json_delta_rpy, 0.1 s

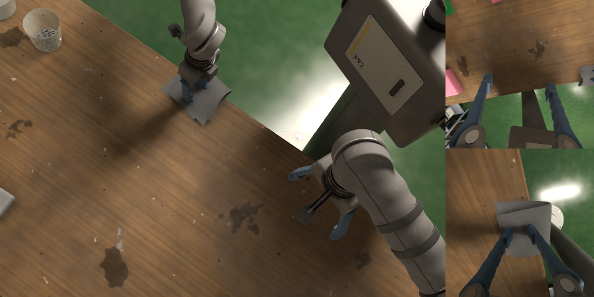R 394 -251 30, 1 0 -100, -95 -31 -1, 35. L 379 170 258, 0 0 -100, 3 -100 0, 124. Camera 775 247 1261, -27 -25 -93, -85 52 11

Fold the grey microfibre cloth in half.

{"right": {"position": {"x": -1.1, "y": 0.0, "z": 11.8}, "grip": 0.29}}
